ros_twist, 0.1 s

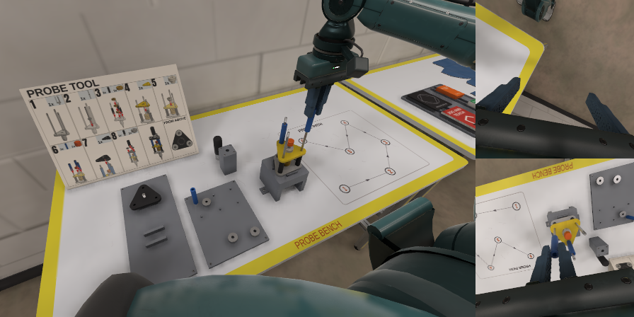R 412 -375 1077, 0 0 -100, 1 100 0, 13. L 278 361 967, 0 -1 -100, -29 96 -1, 110. Base. Head -26 46. Camera 102 -35 1357, 63 -30 -72, -43 -90 0

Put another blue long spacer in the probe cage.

right_twist: {linear: {x: -0.001, y: -0.005, z: -0.022}, angular: {x: 0.00, y: 0.00, z: 0.00}}
right_gripper: {position: 0.000}
left_twist: {linear: {x: 0.000, y: 0.000, z: 0.000}, angular: {x: 0.00, y: 0.00, z: 0.00}}
left_gripper: {position: 0.110}
cmd_vel: {linear: {x: 0.000, y: 0.000}, angular: {z: 0.00}}
head: {pan: 0.00, tilt: 0.00}
